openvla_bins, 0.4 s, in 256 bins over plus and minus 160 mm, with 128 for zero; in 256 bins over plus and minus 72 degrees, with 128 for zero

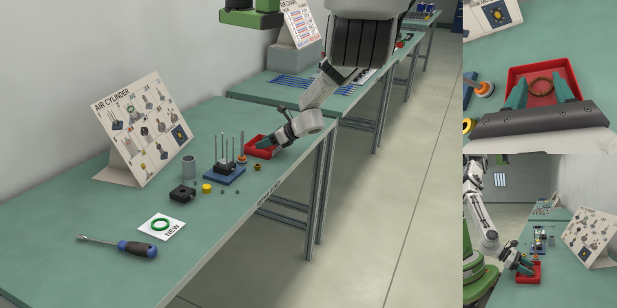R 119 -43 1532, -72 30 63, 51 -39 77, 50. Base. Camera 684, 1 -89 -45

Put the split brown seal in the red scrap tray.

130 134 130 128 128 128 126 128 128 128
